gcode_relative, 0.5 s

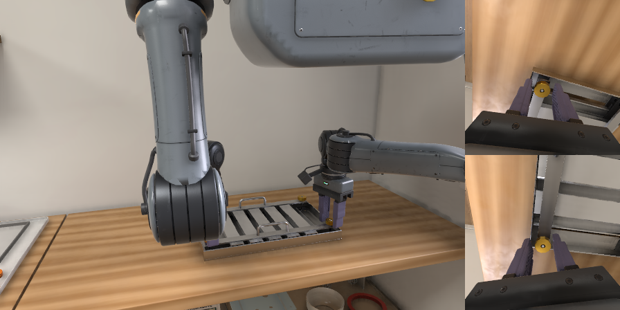R 294 -148 51, 0 0 -100, 94 35 0, 37. L 281 181 51, 0 0 -100, 99 16 0, 37. Base. Camera -473 260 458, 95 -18 -26, -19 -98 -3

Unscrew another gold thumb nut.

T1 G91 G1 X0.3 Y0.6 Z0.2 A-0.1 B-0.5 C-64.1 S36.8
T2 G91 G1 X-0.9 Y0.0 Z-0.8 A0.0 B-0.3 C-64.2 S37.2
